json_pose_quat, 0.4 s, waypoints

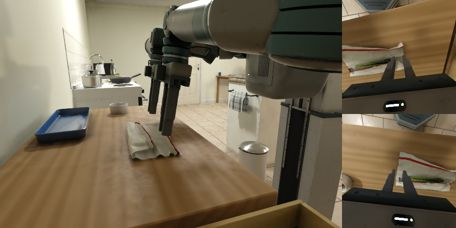R 534 -12 65, 17 3 -98, -15 99 1, 26. L 503 241 70, 17 4 -98, -15 99 1, 26. Base. Camera 539 742 235, -10 -96 -24, -99 11 -2
{"right": {"position": [0.534, -0.012, 0.065], "rotation": [0.087, -0.073, 0.993, 0.011], "gripper": 0.026}, "left": {"position": [0.503, 0.241, 0.070], "rotation": [0.087, -0.073, 0.993, 0.013], "gripper": 0.026}, "base": [0.000, 0.000, 0.000]}

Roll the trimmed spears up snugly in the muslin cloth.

{"right": {"position": [0.518, -0.013, 0.062], "rotation": [0.058, -0.063, 0.996, 0.007], "gripper": 0.029}, "left": {"position": [0.492, 0.242, 0.064], "rotation": [0.056, -0.083, 0.995, 0.009]}}
